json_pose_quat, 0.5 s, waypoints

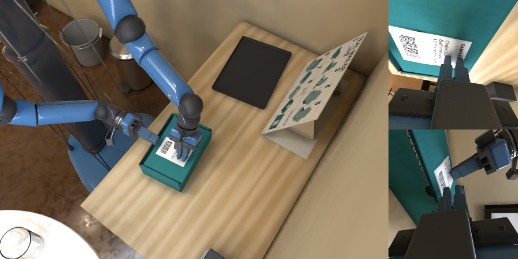R 431 -87 910, 98 -5 -17, 17 -1 99, 8. L 546 -98 897, -1 -38 -93, 100 -4 0, 9. Base. Camera 814 -454 1912, -24 41 -88, 90 44 -4
{"right": {"position": [0.431, -0.087, 0.910], "rotation": [0.468, 0.553, 0.527, 0.444], "gripper": 0.008}, "left": {"position": [0.546, -0.098, 0.897], "rotation": [0.135, 0.708, 0.680, -0.137], "gripper": 0.009}, "base": [0.000, 0.000, 0.000]}

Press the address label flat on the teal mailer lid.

{"right": {"position": [0.418, -0.087, 0.912], "rotation": [0.467, 0.553, 0.528, 0.444], "gripper": 0.009}, "left": {"position": [0.546, -0.098, 0.895], "rotation": [0.134, 0.708, 0.680, -0.138], "gripper": 0.010}}
